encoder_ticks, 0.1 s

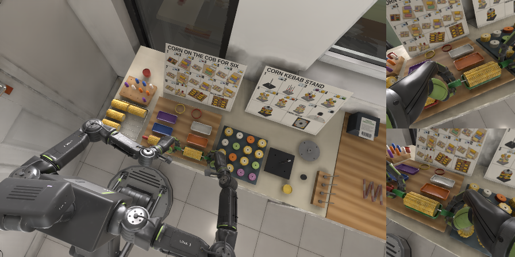R joints 51 94 -80 103 131 -26 -20, 396 -402 50, -2 47 -88, 100 7 1, 12, tips 15 33 124, 24 60 125, 6 59 125, -10 43 56, -22 42 51. L joints 61 -7 -89 95 20 -84 108, 390 -220 53, 2 -38 -93, -100 -1 -2, 12, tips 14 -34 124, 24 -62 125, 6 -59 125, -10 -42 56, -22 -41 51. Torso joints 354. Base. Camera 238 -374 1159, 25 9 -96, 34 -94 0
2628,3119,1141,3220,3536,1758,1825,12,15,33,124,24,60,125,6,59,125,-10,43,56,-22,42,51,2747,1966,1033,3127,2280,1089,3278,12,14,-34,124,24,-62,125,6,-59,125,-10,-42,56,-22,-41,51,354,0,0,2048

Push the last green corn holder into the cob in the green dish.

2626,3117,1143,3224,3527,1762,1834,0,15,45,120,23,56,124,5,52,122,-10,43,56,-21,42,51,2742,1968,1035,3125,2274,1101,3283,0,15,-41,122,23,-59,124,6,-54,123,-11,-43,56,-21,-41,51,354,0,0,2048
